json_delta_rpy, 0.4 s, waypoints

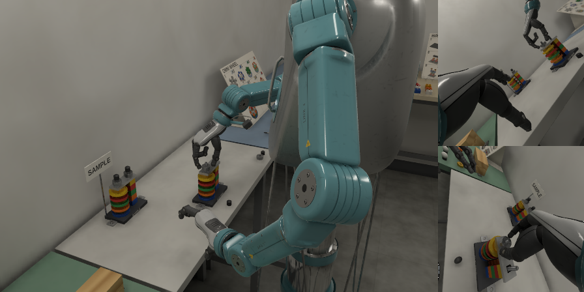R 351 -22 132, 0 0 -100, 77 64 0, 18, tips 16 25 124, 15 70 126, 6 44 70. L 274 250 82, 55 -33 -77, -66 40 -64, 96, tips 15 12 123, 21 -106 124, 4 -106 125. Base. Camera -36 970 710, 30 -85 -44, -94 -33 0

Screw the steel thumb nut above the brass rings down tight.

{"right": {"position": {"x": 0.1, "y": 0.1, "z": 0.0}, "grip": 0.04, "thumb": {"thumb_x": -17.2, "thumb_y": 9.8, "thumb_z": -0.8}, "index": {"index_x": 16.0, "index_y": -9.4, "index_z": -0.8}, "middle": {"middle_x": 0.0, "middle_y": 0.0, "middle_z": -0.8}}, "left": {"position": {"x": 0.1, "y": 0.0, "z": 0.0}}, "base": {"forward": -0.1, "left": 0.1, "turn_left": 0.0}}
